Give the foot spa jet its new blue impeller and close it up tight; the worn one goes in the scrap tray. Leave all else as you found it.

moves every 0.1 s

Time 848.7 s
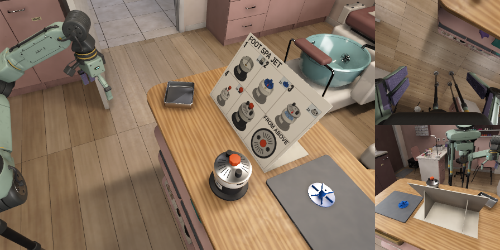C549 R420647419500600500573500431120e342627404

hold
R500497500
R500490500e500491500
R500482500e500482500
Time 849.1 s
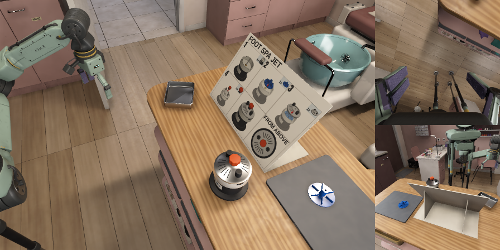C549 R420645419500600500573500431120e342626404

R500475500e500476500
R500475500e501476500
R500476500e501477500
R500482500e499480500
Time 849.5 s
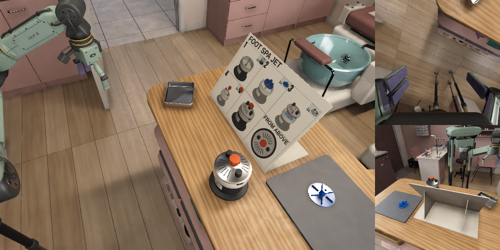C549 R420634419500600500573500431120e342616404

R500491500e498488500
hold
hold
hold
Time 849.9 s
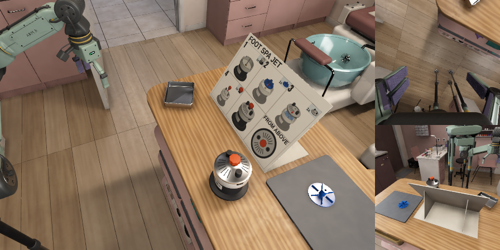C549 R420633419500600500573500431120e341613404

hold
hold
B505497495
B514493486
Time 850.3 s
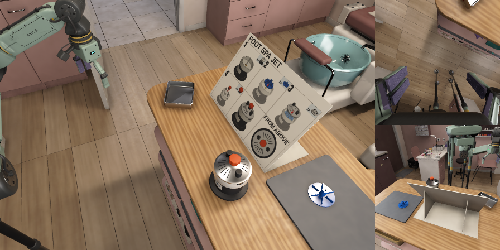C549 R422633419500600500572500431120e342613404

B526486475
B537480465
B546474456
B553471449
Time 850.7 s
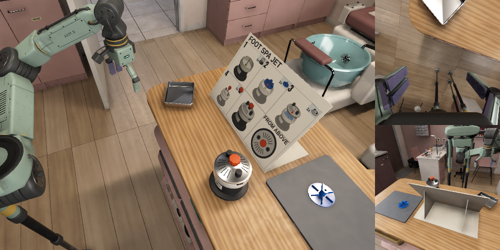C549 R454633414500600500564500424120e368613407

B557468445
B559466443
B559466443
B557467444
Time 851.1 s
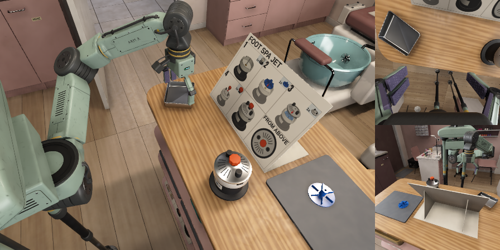C549 R500633400500600500551500414120e414613407

B553470448
B544475456
B537479463
B526486474
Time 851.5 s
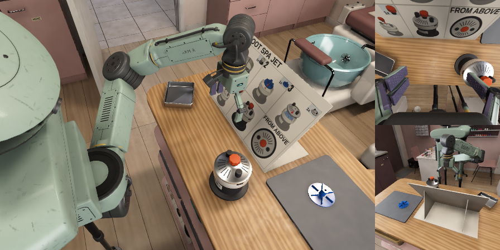C549 R533633384500600500540500409120e452613401

B515492486
hold
hold
hold
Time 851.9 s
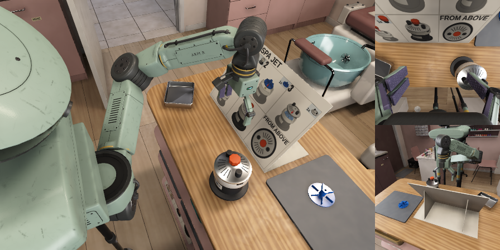C549 R537633382500600500539500408120e459613400

hold
hold
hold
hold
R500500497500509500460e496490497
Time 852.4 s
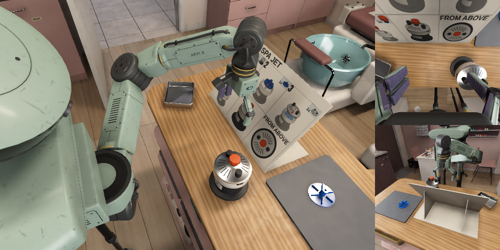C549 R537633382500600500539500408120e458613400

R499500493500520500460e490481494
R498499489500531500460e487474491
R498500487500538500460e493483494
R499500486500543500460e496489496
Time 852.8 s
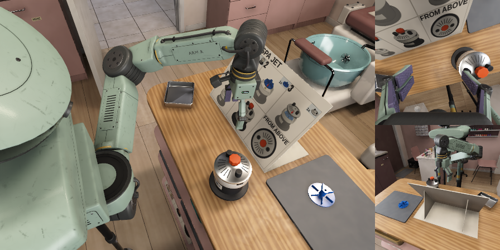C549 R537633378500600500501500400100e455605397

R499500485500545500460e501497499
R498500485500544500465e503501500
R498500484499545500500e503500500
R499500485499545500500e505503501
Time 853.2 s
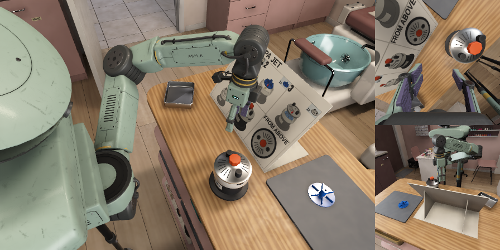C549 R536633373500600500449500414068e455604397

R499499485500545500500e503498499
R499500485500545500500e504500500
R498500485500545500500e501495498
R498500485500545500500e504502501
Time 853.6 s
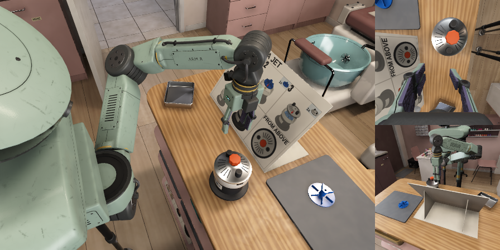C549 R536633366500600500405500469056e457604397

R498500485500545500500e505500500
R499500485500545500500e506501500
R499500485500545500500e504497498
R499500485500546500500e505499499
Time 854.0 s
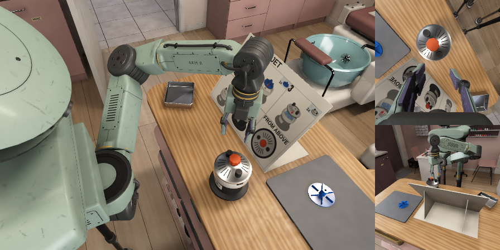C549 R535633360500600500405500532056e459604397

R499499485500545500500e508503501
R498500485499545500500e507501500
R498500485499545500500e507502500
R498500485500544500500e506497498
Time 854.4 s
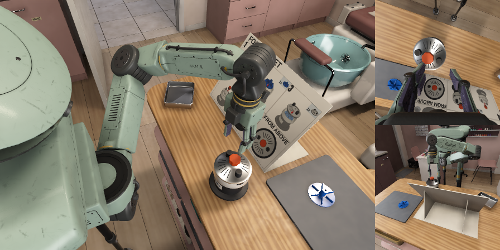C549 R535633355500600500436500577056e462604397

R499500485500545500500e511503500
R499500486500544500500e508500499
R499500487500541500500e508501499
R499500489500533500500e509503500
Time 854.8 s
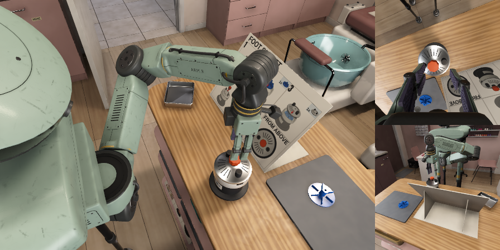C549 R534633348500600500501500600056e465604396

R499500491500523500500e510507501
R500501496500512500500
R500500498500505500500
hold
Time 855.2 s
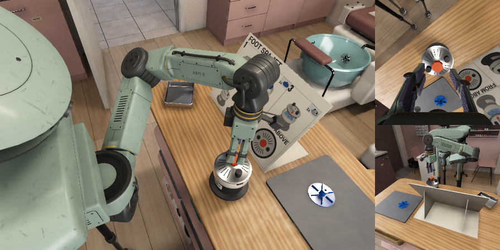C549 R534633346500600500523500597056e468606397

hold
hold
R500508500500500500487
R500515500
R501520500
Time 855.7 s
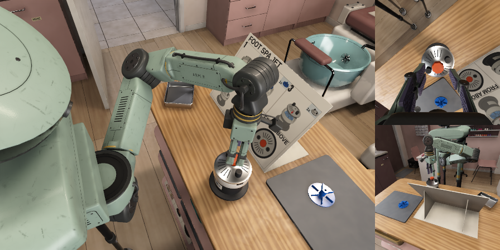C549 R534636345500600500523500597051e468608397

R501519500e498508503
R501518499e498507503
R500516500e498507503
R500510500e499505502
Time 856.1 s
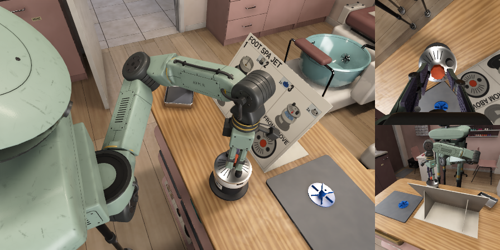C549 R534643345500600500523500597043e467611398

hold
hold
R500499500500500500480
hold
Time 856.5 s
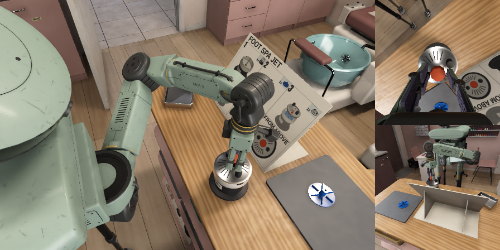C549 R534644346500600500523500597042e467612399

hold
hold
hold
hold
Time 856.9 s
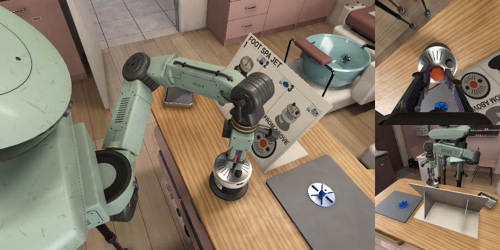C549 R534644346500600500523500597032e467612399

hold
hold
hold
hold
R500500499500487500500
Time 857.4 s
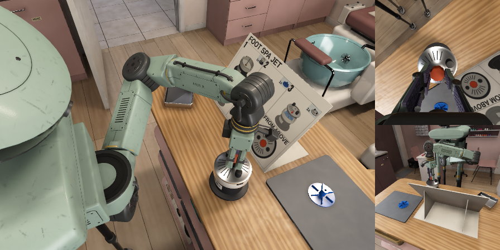C549 R534644346500600500523500597032e467612399

R500500499500473500500e492485496
R500500499500456500500e486475493
R500500499499444500500e482468489
R500500500499438500500e485474490
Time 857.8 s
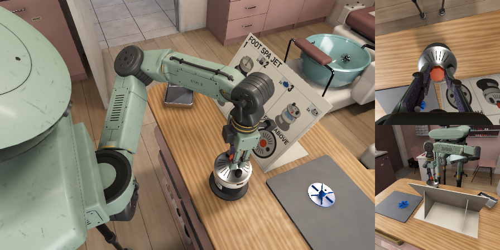C549 R534644346500600500468500595032e462603396

R500500500500437500500e493487495
R500500500500437500500e498496498
R500500500500436500500e499499500
R500500500500437500500e501502501
